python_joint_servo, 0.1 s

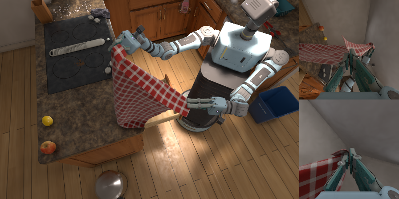R joints 86 36 55 79 -33 99, 607 -452 1540, 81 11 57, -21 -86 46, 2. L joints 64 -20 72 56 -64 -135, 571 -134 1306, 40 -91 9, -12 5 99, 2. Torso joints 358. Camera 923 -159 1970, -39 -20 -90, -45 89 0
right.servo_j([1.502, 0.626, 0.965, 1.386, -0.583, 1.722])
right.gripper.move(0.002)
left.servo_j([1.117, -0.354, 1.262, 0.971, -1.125, -2.349])
left.gripper.move(0.002)
torso.move(0.358)

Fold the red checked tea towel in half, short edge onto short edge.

right.servo_j([1.540, 0.617, 0.932, 1.374, -0.594, 1.713])
right.gripper.move(0.000)
left.servo_j([1.138, -0.351, 1.260, 0.967, -1.129, -2.329])
left.gripper.move(0.000)
torso.move(0.333)
